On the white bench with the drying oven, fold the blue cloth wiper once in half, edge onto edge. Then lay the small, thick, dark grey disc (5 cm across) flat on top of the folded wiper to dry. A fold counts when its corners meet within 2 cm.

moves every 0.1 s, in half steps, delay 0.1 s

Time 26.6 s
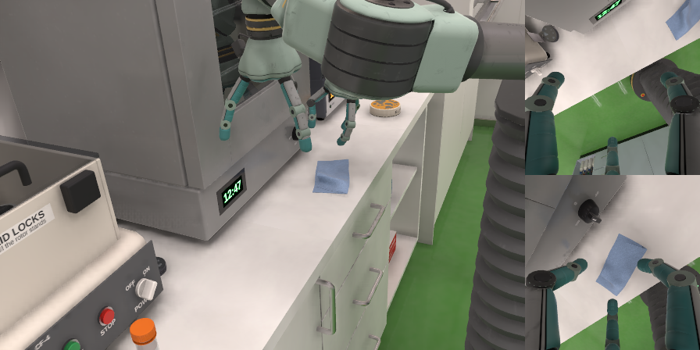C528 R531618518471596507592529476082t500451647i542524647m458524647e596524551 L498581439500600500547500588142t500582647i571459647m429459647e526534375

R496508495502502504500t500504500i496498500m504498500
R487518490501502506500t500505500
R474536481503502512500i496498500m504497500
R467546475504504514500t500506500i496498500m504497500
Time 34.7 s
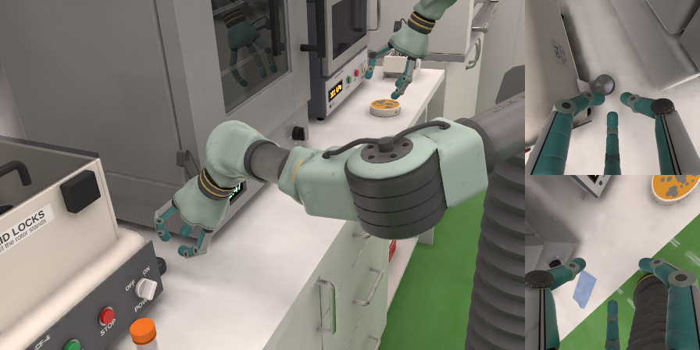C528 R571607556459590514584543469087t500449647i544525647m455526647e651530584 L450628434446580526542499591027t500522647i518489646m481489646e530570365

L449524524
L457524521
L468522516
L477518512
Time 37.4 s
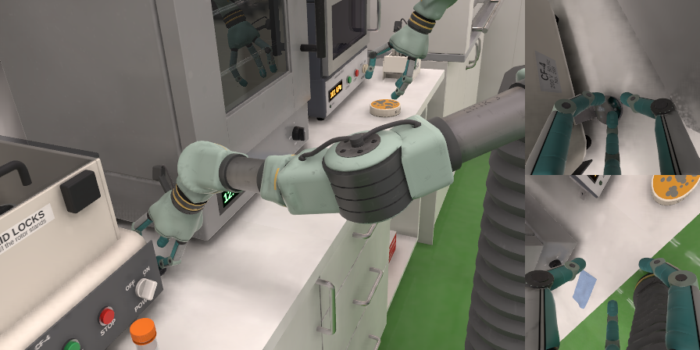C528 R571607556459590514584544469087t500449647i544525647m455526647e651530584 L439637440445580526542499591027t500522647i518489646m482489647e526575382

L511502495
L518502492
L527500486
L533500481m497499501
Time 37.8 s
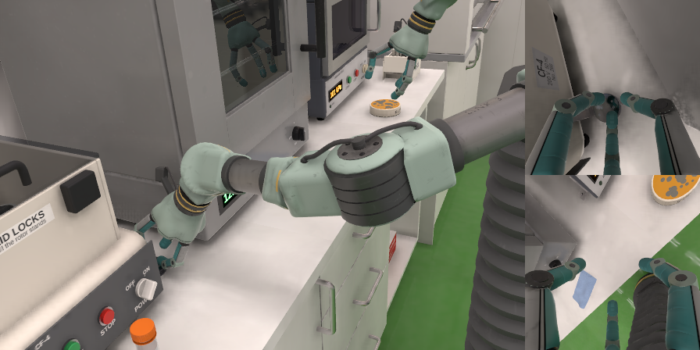C528 R571607556459590514584543469087t500449647i544525647m455526647e651530584 L440638439445580526542499591026t500522647i518489646m484490645e526576380

L541500478m496499502
L544500476
L548500475m500500501
L552502475m501500500
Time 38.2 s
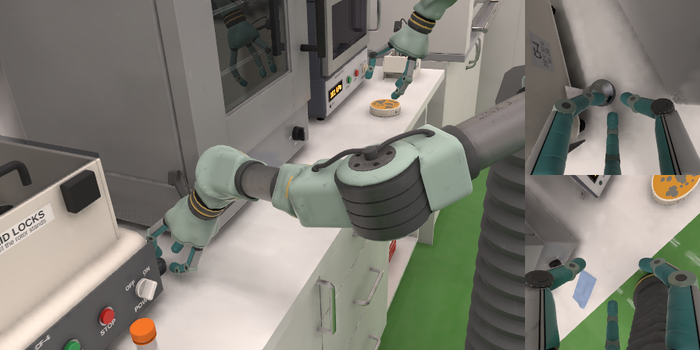C528 R571607556459590514584543469087t500449647i544525647m455526647e651530584 L447638436445580526542499591028t500522647i518489646m480489647e528575373

L555502476
L554502479
L555502480
L551502482
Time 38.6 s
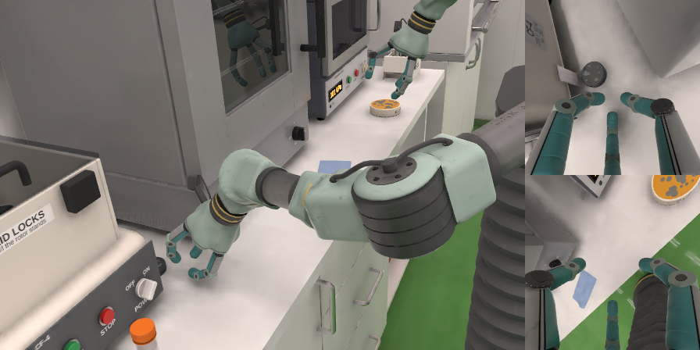C528 R571607556459590514584544469087t500449647i544525647m455526647e651530584 L456639431445580526542499591028t500522647i518489646m481489647e532575364

L550500485
L544500485
L538500488
L533500490
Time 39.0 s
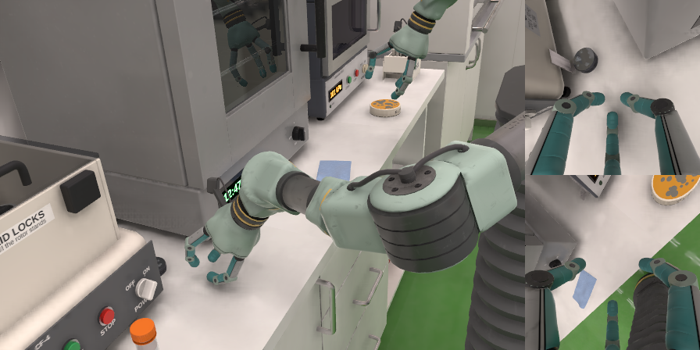C528 R571607556459590514584544469087t500449647i544525647m455526647e651530584 L464640429445580526542499591028t500522647i518489646m481489647e535575357

L527502492
L519500494
L512500497
hold
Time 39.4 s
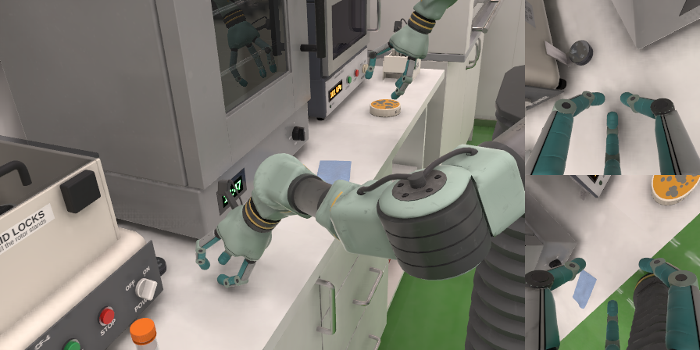C528 R571607556459590514584543469087t500449647i544525647m455526647e651530584 L468640427445580526542499591028t500522647i518489646m481489647e537575354

hold
hold
L491488504
L480480509
L465468515
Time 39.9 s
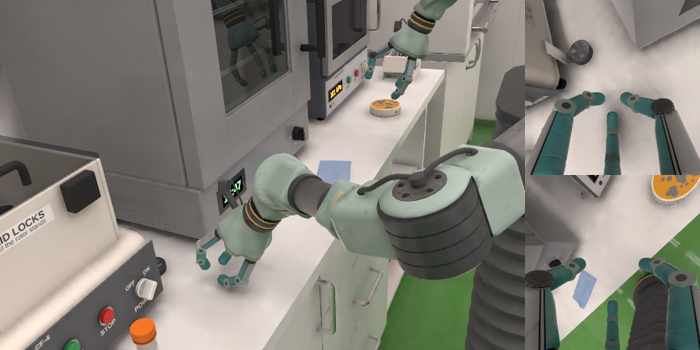C528 R571607556459590514584543469087t500449647i544525647m455526647e651530584 L468640428445580526542499591028t500522647i518489646m481489647e537575354

L455464517500498500500
L444464522
L435472526
L430480529
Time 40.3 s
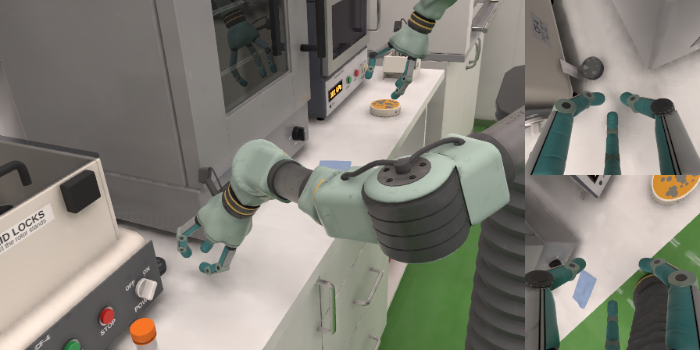C528 R571607556459590514584544469087t500449647i544525647m455526647e651530584 L459634431445580526541499591028t500522647i518489646m481489647e533573359

L427488528
L430494529
L433500527
L443504525501500502500
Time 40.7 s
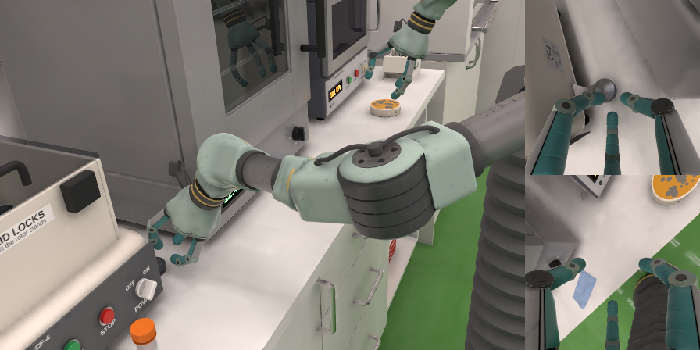C528 R571607556459590514584543469087t500449647i544525647m455526647e651530584 L446633436446580526541499591028t500522647i518489646m481489647e529573370

L455510522
L468512516
L477512512
L487510506
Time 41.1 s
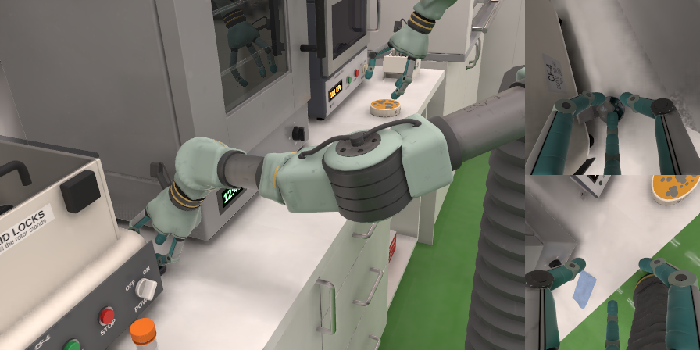C528 R571607556459590514584543469087t500449647i544525647m455526647e651530584 L437635440445580526541499591028t500522647i518489646m481489647e526575382

L497510503
L502508499
L504508498
hold
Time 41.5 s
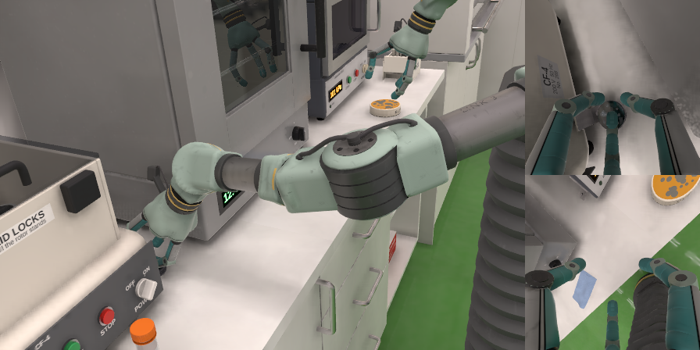C528 R571607556459590514584544469087t500449647i544525647m455526647e651530584 L436637440445579526541499591027t500522647i518489646m483489646e525576385

hold
Lm497500501
Lm496499501
Lm495499502
hold
Lm494499502
Lm493499502
Lm493499503
hold
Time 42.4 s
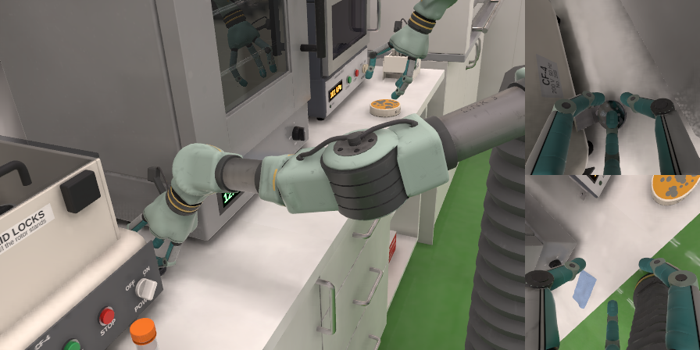C528 R571607556459590514584544469087t500449647i544525647m455526647e651530584 L436637440445579526541499591026t500522647i518489646m484490646e525576385

L504504500m492498503
L505508498
L511508495m492498503
L518508492m491499503
L525506487m489499503
L534504483
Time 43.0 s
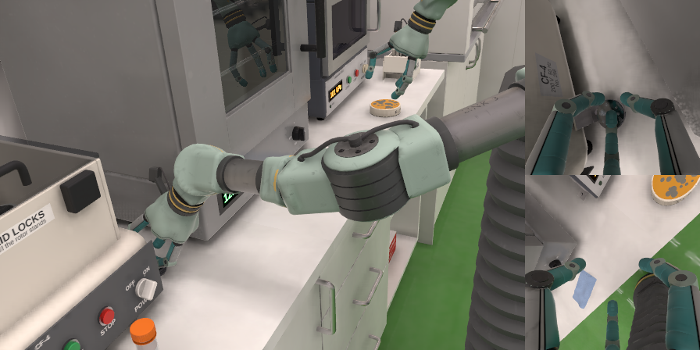C528 R571607556459590514584544469087t500449647i544525647m455526647e651530584 L437638440445579526541499591025t500522647i518489646m485490646e526576384

L541504478m487498504
L548504475m487498504
L552504473m486497504
L553504472
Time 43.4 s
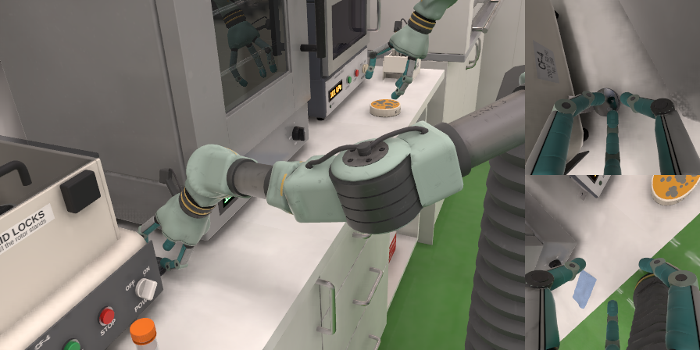C528 R571607556459590514584544469087t500449647i544525647m455526647e651530584 L444638437445579526541499591029t500522647i518489646m478490648e528576374

L555498476m503500499
L558496477m508501497
L559496481m509501497
L557496481
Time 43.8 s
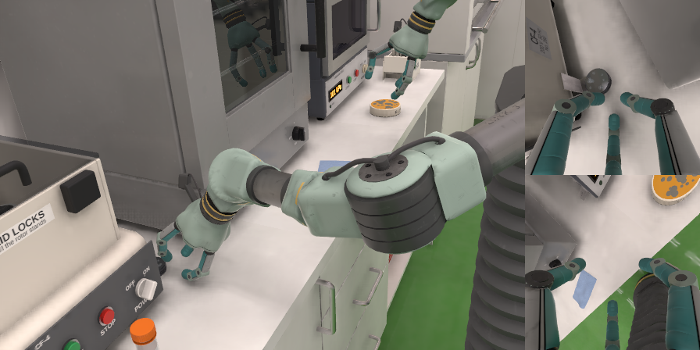C528 R571607556459590514584543469087t500449647i544525647m455526647e651530584 L452639433445579526541499591030t500522647i518489646m476489648e531576366

L553496486
L546496486
L541496489
L535496489
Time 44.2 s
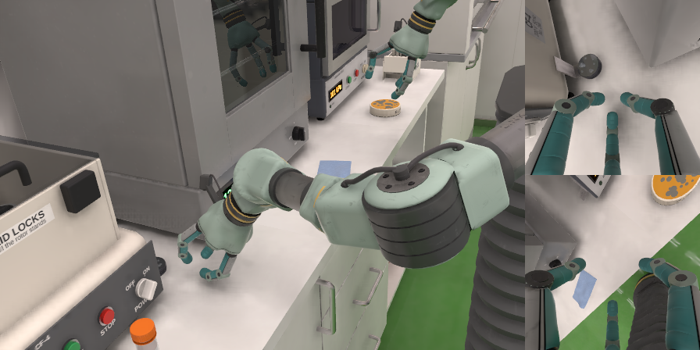C528 R571607556459590514584544469087t500449647i544525647m455526647e651530584 L461638430445579526541499591027t500522647i518489646m481489646e534575359

L529496492
L525498493
hold
hold
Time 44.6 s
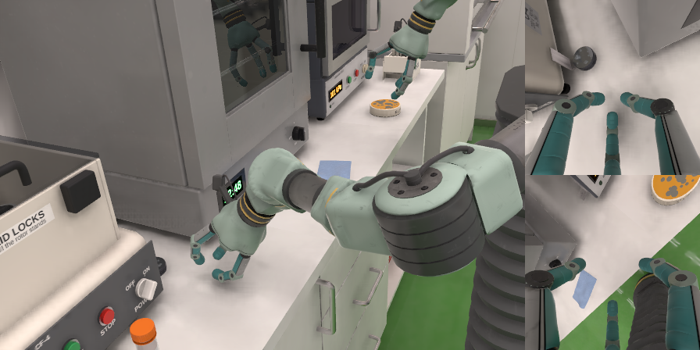C528 R571607556459590514584544469087t500449647i544525647m455526647e651530584 L467638428445579526541499591027t500522647i518489646m481489646e536575355

hold
hold
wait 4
L490490502501500502500t500506500i506497500m494497500
L477484503502500505500
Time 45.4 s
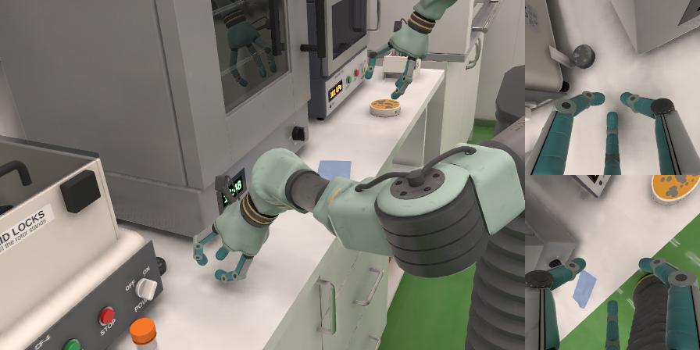C528 R571607556459590514584543469087t500449647i544525647m455526647e651530584 L467638428445579526541499591027t500522647i518489646m481489646e536575355

L461476506502500510500
L451472508501502513500
L441470510501502513500
L436472517501502513500
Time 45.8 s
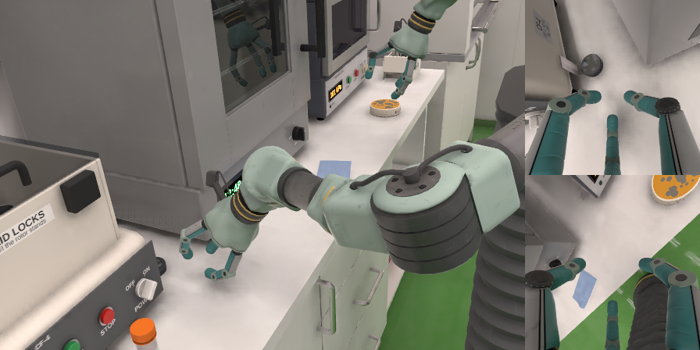C528 R571607556459590514584544469087t500449647i544525647m455526647e651530584 L461635429442577527542500591040t500528647i524486646m476486646e535575357

L432480525
L431488532
L433496536
L434498538
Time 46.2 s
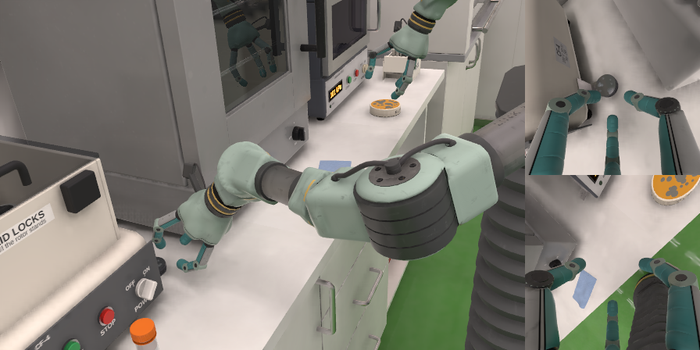C528 R571607556459590514584544469087t500449647i544525647m455526647e651530584 L449632433438573528542502591040t500528647i524486646m476486646e531575365

L434500538
L434498538
L435500537
L437502536
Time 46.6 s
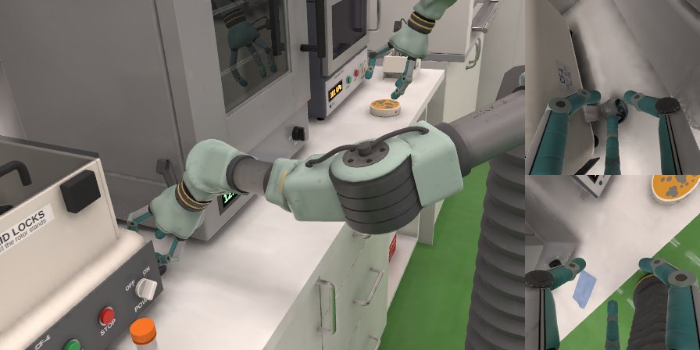C528 R571607556459590514584543469087t500449647i544525647m455526647e651530584 L436633440438574528542502591040t500528647i524486646m476486646e527576379

L446508532
L457514527
L473518518
L487520510
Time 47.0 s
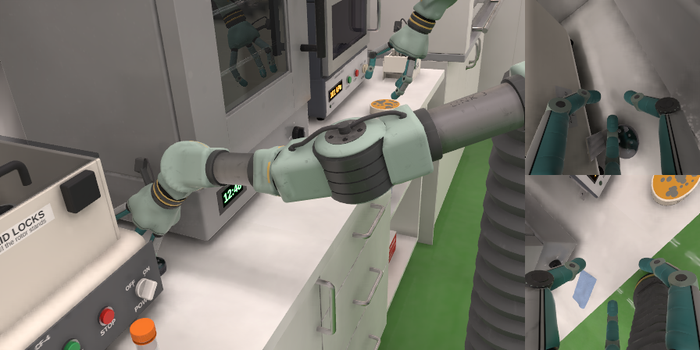C528 R571607556459590514584543469087t500449647i544525647m455526647e651530584 L426634446438573528543501590040t500528647i524486646m476486646e524577397

L498518501
L505514498
L509508496
L513506494m498500501
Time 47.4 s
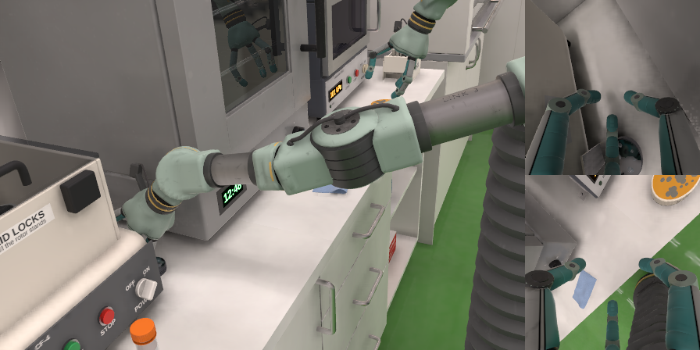C528 R571607556459590514584544469087t500449647i544525647m455526647e651530584 L423638448438573528543502590039t500528647i524486646m477486646e525578407

L516504491
L519502489m495500501
L522502486m493500502
L527502486m492500502
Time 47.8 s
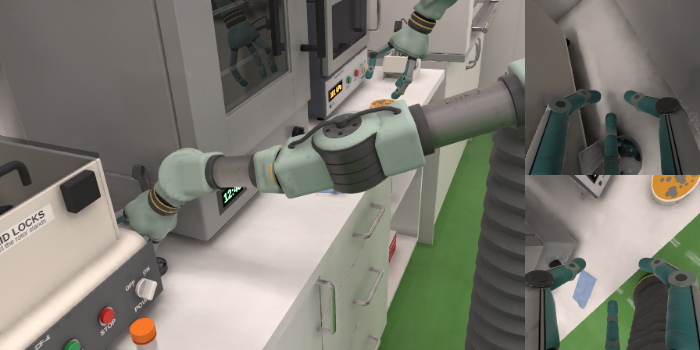C528 R571607556459590514584544469087t500449647i544525647m455526647e651530584 L424638447438573527543502590037t500528647i524486646m481486646e525578404

L530502483m491500502
L533502481m491500501
L535502480m491500501
L535504480m491499501
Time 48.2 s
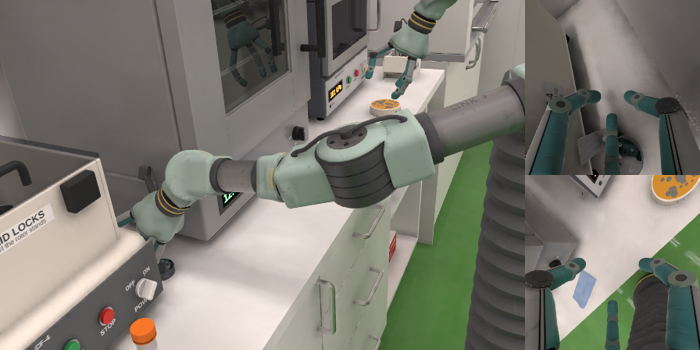C528 R571607556459590514584544469087t500449647i544525647m455526647e651530584 L428638445438573527542502590038t500528647i524486646m478487647e525578394

L534504483
L532504484
L530504485m492499501
L526504484
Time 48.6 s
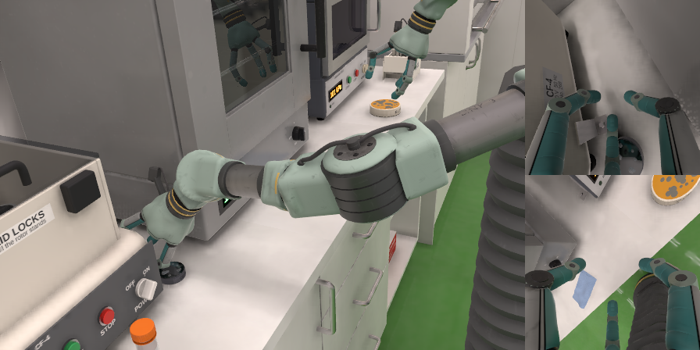C528 R571607556459590514584544469087t500449647i544525647m455526647e651530584 L433638442438573527543502590040t500528647i524486646m476486647e526578386

L522506486
L520506487
hold
hold
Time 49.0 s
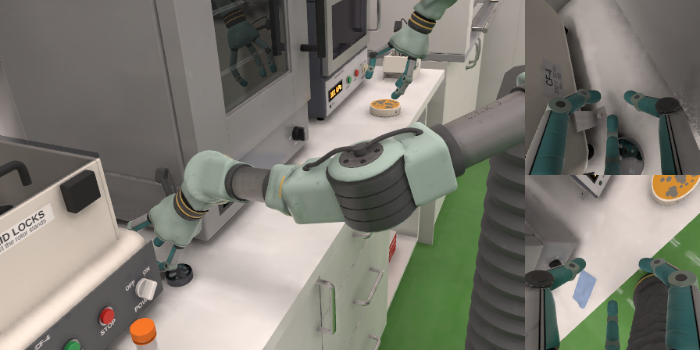C528 R571607556459590514584544469087t500449647i544525647m455526647e651530584 L436638440438573528543502590040t500528647i524486646m476486647e527578381

hold
hold
L512506493
L518504490
L527504486m493500501
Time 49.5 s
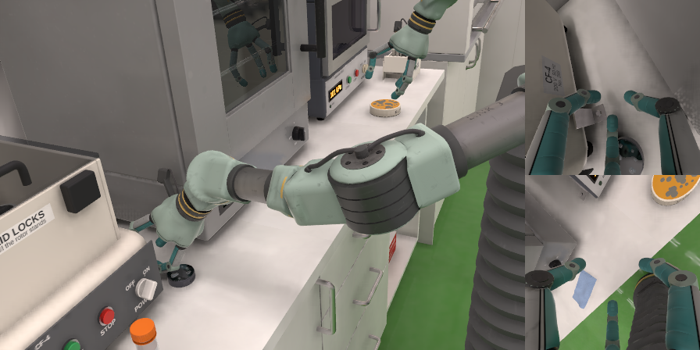C528 R571607556459590514584544469087t500449647i544525647m455526647e651530584 L437638440438573528543502590040t500528647i524486646m476486647e527578380

L532504484
L535504480
L537504480
L537504480
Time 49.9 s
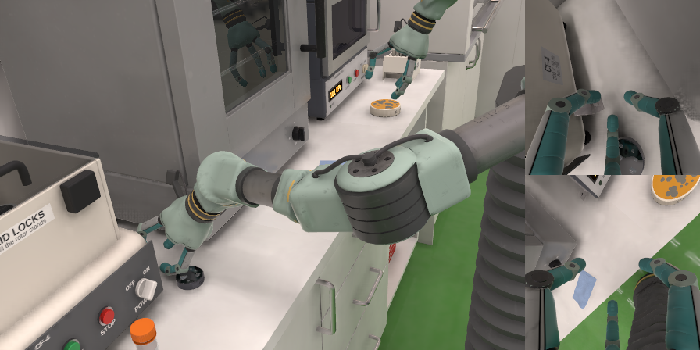C528 R571607556459590514584544469087t500449647i544525647m455526647e651530584 L442638438438573528543502590040t500528647i524486646m475486647e528578375

L537504480
L535504480
L534504483
L530504485
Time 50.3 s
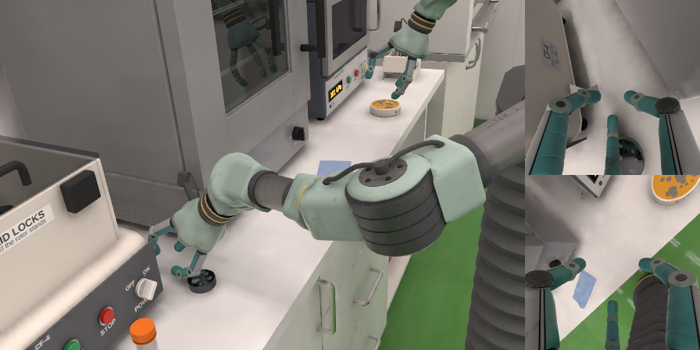C528 R571607556459590514584544469087t500449647i544525647m455526647e651530584 L447638435438573528543502590040t500528647i524486646m475486647e531578369

L527502486m494499501
L519488489
L514474492504496498500
L513466494507490497500
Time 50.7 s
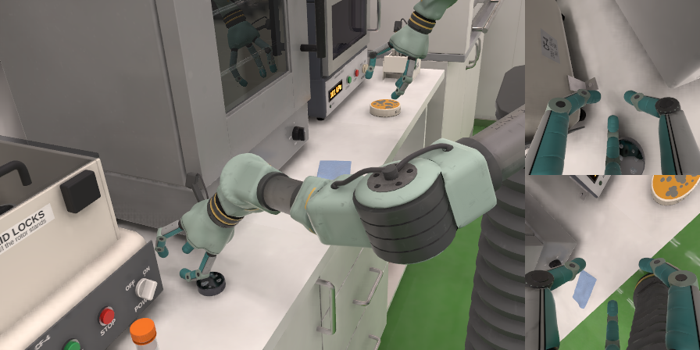C528 R571607556459590514584544469087t500449647i544525647m455526647e651530584 L451637433438574527542502591042t500528647i524486646m472486647e532577364

L514468492513480494500m503500500
L518478490518474490500m505500499
L520484491520470487500
L520488491520468487500m503501499
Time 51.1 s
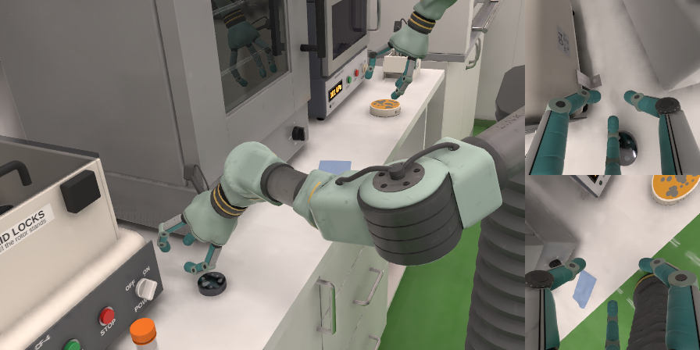C528 R571607556459590514584543469087t500449647i544525647m455526647e651530584 L453633431438574526531493595041t500528647i524486646m473485647e533576362

L519488489520466487500e501498497
L519490489520466487500e501498497
L519488489522466486500m501500500e501498497
L520490491522466486500
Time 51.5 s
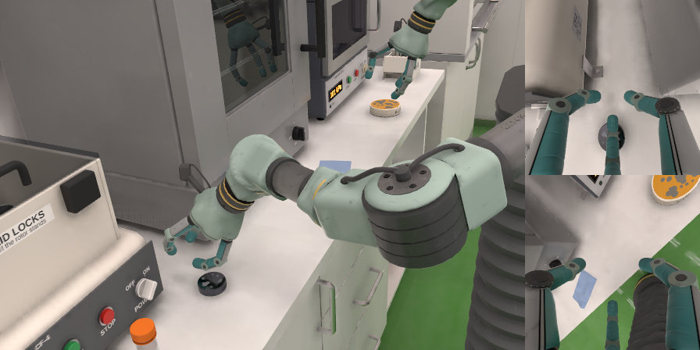C528 R571607556459590514584544469087t500449647i544525647m455526647e651530584 L456631430439576523510479597040t500528647i524486646m475486647e534575360

L519490489522466486500t500503500i502498500m498498500
L519490489520466487500
L518488490520466487500t500504500i503498500m497498500
L516492491520466487500t500503500i504498500m497498500
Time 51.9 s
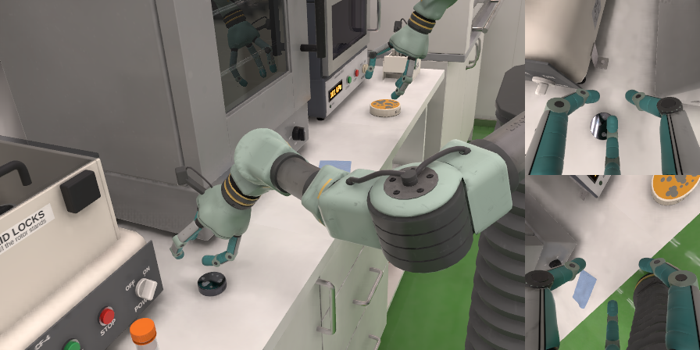C528 R571607556459590514584544469087t500449647i544525647m455526647e651530584 L459630428441578521488466593044t500530647i526485646m474485647e535576358

L514494492522466486500t500504500i504498500m497498500
L510500493522466486500t500504500i504498500m496498500
L506500493522468486500t500504500
L504502494520466487500t500504500i504498500m496498500
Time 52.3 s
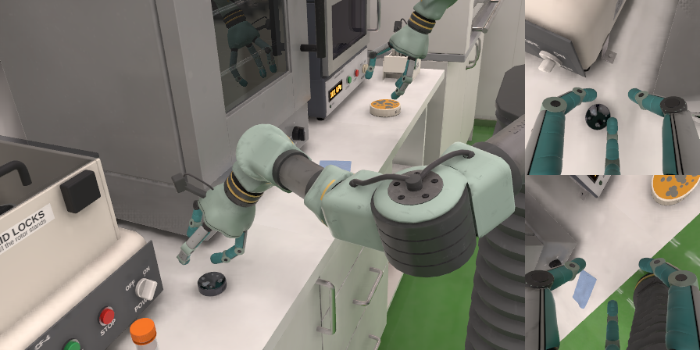C528 R571607556459590514584543469087t500449647i544525647m455526647e651530584 L461629427444580519466456583054t500535647i530482647m470483647e535576358

L504502494520466487500t500503500
L507502495520466487500t500504500i505498500m495498500
L507502495522468486500
L507502495522468486500t500505500i504497500m495497500
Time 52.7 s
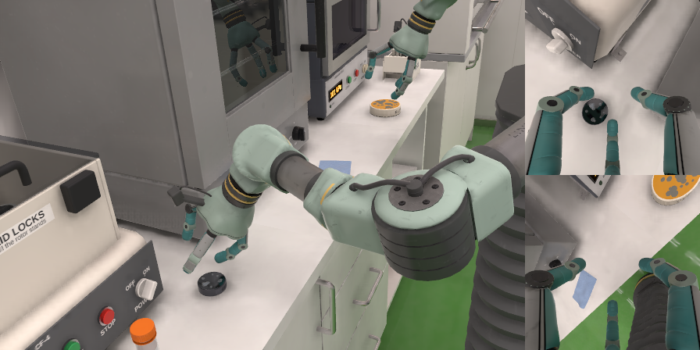C528 R571607556459590514584543469087t500449647i544525647m455526647e651530584 L462630426446582518446450568063t500539647i534480647m466481647e536578358

L504502494522466486500i503498500m497498500
L504502494520468487500t500505500i504497500m496497500
L505500496519470489500
L505502496516474491500t500505500i505497500m495497500
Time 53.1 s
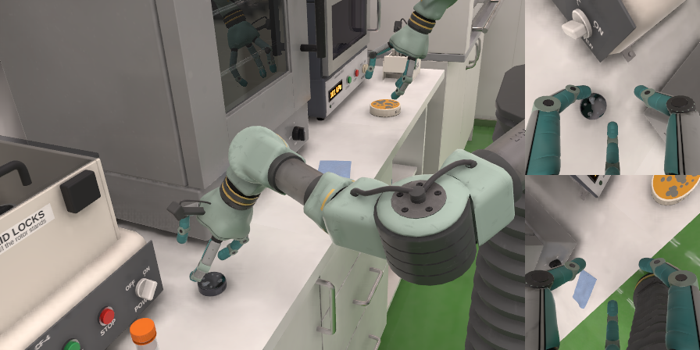C528 R571607556459590514584544469087t500449647i544525647m455526647e651530584 L462631425450584519430447549073t500545647i538478647m462478647e536579358

L505500496514478492500
L503500497510484493500
L504498498508488494500
hold
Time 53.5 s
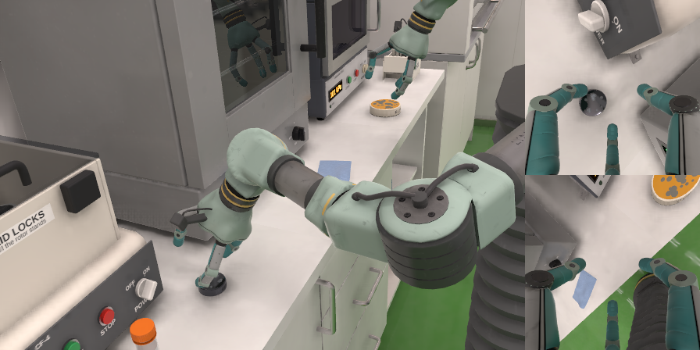C528 R571607556459590514584544469087t500449647i544525647m455526647e651530584 L463632424452585520422448534081t500548647i542476647m458476647e537581358

hold
hold
L497508497
L494520496
